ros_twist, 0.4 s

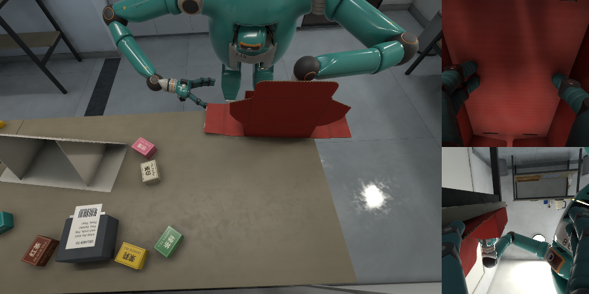R 280 -176 801, 2 97 -26, -100 2 0, 126, tips 0 -75 145, 12 74 147, -12 74 147. L 424 124 819, 0 -6 -100, 100 -1 0, 93, tips 0 56 145, 12 -54 146, -12 -54 147. Base. Camera 959 -71 1491, -51 -6 -86, -5 100 -4

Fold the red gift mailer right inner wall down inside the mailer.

right_twist: {linear: {x: 0.006, y: -0.002, z: 0.039}, angular: {x: -0.04, y: -0.10, z: 0.09}}
right_gripper: {position: 0.124}
right_thumb: {thumb_x: 0.000, thumb_y: 0.016, thumb_z: 0.006}
right_index: {index_x: 0.000, index_y: -0.012, index_z: 0.004}
right_middle: {middle_x: 0.000, middle_y: -0.009, middle_z: 0.005}
left_twist: {linear: {x: 0.000, y: 0.000, z: 0.000}, angular: {x: 0.00, y: 0.00, z: 0.00}}
left_gripper: {position: 0.093}
left_thumb: {thumb_x: 0.000, thumb_y: 0.000, thumb_z: 0.000}
left_index: {index_x: 0.000, index_y: 0.000, index_z: 0.000}
left_middle: {middle_x: 0.000, middle_y: 0.000, middle_z: 0.000}
cmd_vel: {linear: {x: 0.000, y: 0.000}, angular: {z: 0.000}}
